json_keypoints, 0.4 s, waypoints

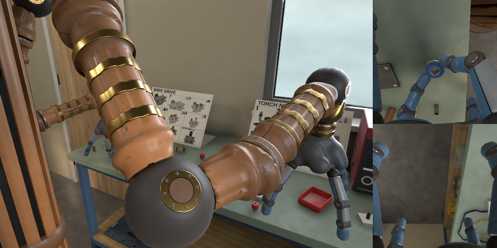R 456 -560 207, 0 0 -100, 93 -38 0, 195, tips 0 -110 179, 109 0 179, 0 109 179, -109 0 179. L 303 319 40, 0 0 -100, -51 -86 0, 31, tips 0 25 178, 125 0 173, 0 -26 178, -122 0 175. Base. Camera -91 -793 606, 57 74 -35, 79 -61 -1
{"right": {"points": [456.5, -560.0, 327.0, 356.7, -519.6, 207.0, 556.1, -600.9, 207.0], "thumb": [0.0, -109.6, 178.9], "index": [109.4, 0.0, 179.0], "middle": [0.0, 109.4, 179.0], "ring": [-109.4, 0.0, 179.0]}, "left": {"points": [302.6, 319.3, 160.2, 289.6, 297.2, 40.3, 315.8, 341.1, 40.2], "thumb": [0.0, 25.2, 178.4], "index": [125.2, 0.0, 173.2], "middle": [0.2, -25.6, 178.3], "ring": [-121.8, 0.0, 175.0]}, "base": [0.0, 0.0, 0.000]}

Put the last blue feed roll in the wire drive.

{"right": {"points": [457.0, -560.4, 326.7, 357.1, -519.9, 206.7, 556.6, -601.2, 206.6], "index": [109.3, -0.1, 179.0], "ring": [-109.3, -0.1, 179.0]}, "left": {"points": [349.0, 233.5, 200.2, 338.6, 217.9, 80.3, 360.1, 246.9, 80.1], "thumb": [0.0, 13.8, 172.0], "index": [123.2, 0.0, 174.2], "middle": [0.0, -8.8, 169.2], "ring": [-118.5, 0.0, 175.9]}, "base": [-0.3, 0.1, 0.000]}
